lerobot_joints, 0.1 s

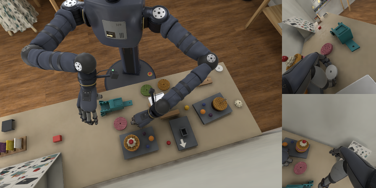R joints 98 14 -73 91 -118 99 -110, 567 10 261, 0 0 -100, 100 0 0, 96, tips 15 -12 123, 21 106 124, 4 106 125, -13 107 122, -28 104 102. L joints 77 56 -89 98 99 -48 -29, 535 190 15, 0 0 -100, -42 91 0, 47, tips 15 -14 125, 24 -77 126, 7 -77 125, -10 -40 66, -21 -39 59. Torso joints 603. Camera 746 233 932, -37 -6 -92, -13 99 -2
{"right_j1.pos": 97.6, "right_j2.pos": 14.5, "right_j3.pos": -72.6, "right_j4.pos": 91.4, "right_j5.pos": -118.5, "right_j6.pos": 99.0, "right_j7.pos": -109.7, "right_grip.pos": 100, "right_thumb_x.pos": 14.9, "right_thumb_y.pos": -11.9, "right_thumb_z.pos": 123.1, "right_index_x.pos": 21.1, "right_index_y.pos": 105.6, "right_index_z.pos": 124.2, "right_middle_x.pos": 3.9, "right_middle_y.pos": 106.2, "right_middle_z.pos": 125.3, "right_ring_x.pos": -12.6, "right_ring_y.pos": 106.7, "right_ring_z.pos": 121.6, "right_little_x.pos": -28.2, "right_little_y.pos": 104.3, "right_little_z.pos": 102.2, "left_j1.pos": 77.2, "left_j2.pos": 55.6, "left_j3.pos": -89.1, "left_j4.pos": 98.3, "left_j5.pos": 98.6, "left_j6.pos": -47.9, "left_j7.pos": -29.5, "left_grip.pos": 49, "left_thumb_x.pos": 15.1, "left_thumb_y.pos": -14.4, "left_thumb_z.pos": 124.6, "left_index_x.pos": 23.6, "left_index_y.pos": -76.8, "left_index_z.pos": 125.5, "left_middle_x.pos": 6.6, "left_middle_y.pos": -76.6, "left_middle_z.pos": 125.1, "left_ring_x.pos": -9.8, "left_ring_y.pos": -40.1, "left_ring_z.pos": 65.7, "left_little_x.pos": -21.5, "left_little_y.pos": -39.1, "left_little_z.pos": 59.3, "t1.pos": 603.0}

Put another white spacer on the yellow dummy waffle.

{"right_j1.pos": 97.7, "right_j2.pos": 14.5, "right_j3.pos": -72.6, "right_j4.pos": 91.4, "right_j5.pos": -118.5, "right_j6.pos": 99.0, "right_j7.pos": -109.8, "right_grip.pos": 100, "right_thumb_x.pos": 14.9, "right_thumb_y.pos": -11.9, "right_thumb_z.pos": 123.1, "right_index_x.pos": 21.1, "right_index_y.pos": 105.6, "right_index_z.pos": 124.2, "right_middle_x.pos": 3.9, "right_middle_y.pos": 106.2, "right_middle_z.pos": 125.3, "right_ring_x.pos": -12.6, "right_ring_y.pos": 106.7, "right_ring_z.pos": 121.6, "right_little_x.pos": -28.2, "right_little_y.pos": 104.3, "right_little_z.pos": 102.2, "left_j1.pos": 77.2, "left_j2.pos": 55.6, "left_j3.pos": -89.0, "left_j4.pos": 98.3, "left_j5.pos": 98.7, "left_j6.pos": -48.0, "left_j7.pos": -29.5, "left_grip.pos": 31, "left_thumb_x.pos": 15.1, "left_thumb_y.pos": -20.1, "left_thumb_z.pos": 123.8, "left_index_x.pos": 23.6, "left_index_y.pos": -75.0, "left_index_z.pos": 124.8, "left_middle_x.pos": 6.6, "left_middle_y.pos": -74.5, "left_middle_z.pos": 124.4, "left_ring_x.pos": -9.8, "left_ring_y.pos": -40.1, "left_ring_z.pos": 63.1, "left_little_x.pos": -20.5, "left_little_y.pos": -39.1, "left_little_z.pos": 56.2, "t1.pos": 602.9}
